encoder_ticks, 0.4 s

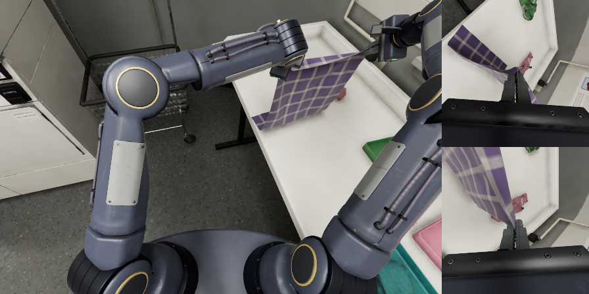R joints 15 37 -16 46 17 54 -130, 687 -482 352, 67 4 -74, 74 4 67, 2. L joints -28 57 35 59 -75 55 137, 615 -200 351, 68 -28 -68, 60 -32 73, 2. Torso joints 591. Base. Head 0 56. Camera 45 -2 743, 56 0 -83, 0 -100 0
2217,2472,1864,2568,2242,2658,573,2,1726,2700,2447,2722,1189,2669,3604,2,591,0,0,2048,2049,2686

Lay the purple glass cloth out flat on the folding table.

2252,2415,1884,2719,2257,2582,505,0,1709,2686,2415,2834,1161,2639,3715,0,591,0,0,2048,2048,2686
